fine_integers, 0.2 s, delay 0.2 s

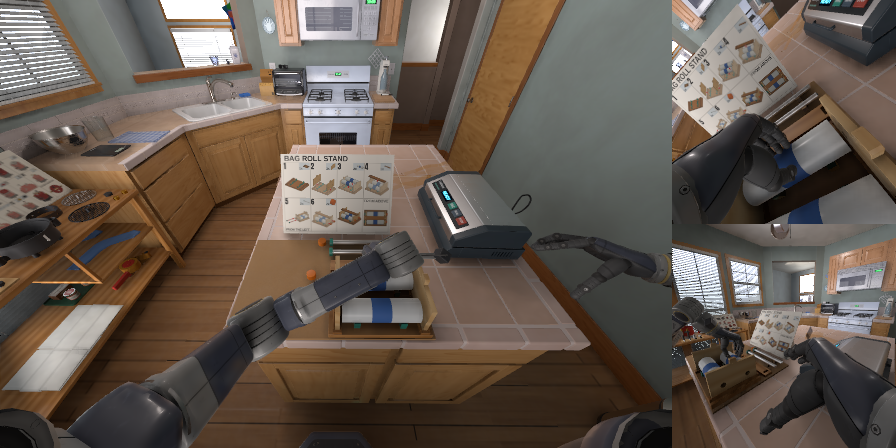R 429 -500 1123, -2 77 -64, 84 36 41, 96, tips 15 -12 123, 20 103 125, 4 106 125, -13 106 122, -29 104 102. L 499 -130 1018, 0 0 -100, -100 -1 0, 26, tips 15 -27 124, 21 -68 125, 4 -68 125, -12 -68 122, -28 -70 109. Base. Head 0 41. Camera 118 -3 1533, 75 0 -66, 0 -100 0
42894,-49992,112280,-11890,-22223,-10227,9600,1515,-1238,12292,2048,10255,12522,423,10638,12545,-1295,10621,12212,-2856,10420,10190,49866,-13019,101764,-22267,22151,-15,2610,1529,-2654,12417,2081,-6754,12497,387,-6774,12508,-1244,-6784,12188,-2780,-6956,10913,0,0,0,9,7214

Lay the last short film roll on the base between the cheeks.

42899,-50001,112270,-11892,-22224,-10223,9600,1523,-1186,12338,2058,10584,12393,429,10658,12542,-1290,10641,12207,-2846,10426,10185,49886,-12984,101128,-22267,22149,-11,2581,1513,-2670,12373,2078,-6757,12495,389,-6755,12554,-1246,-6779,12191,-2777,-7025,10918,1,-5,1,6,7200
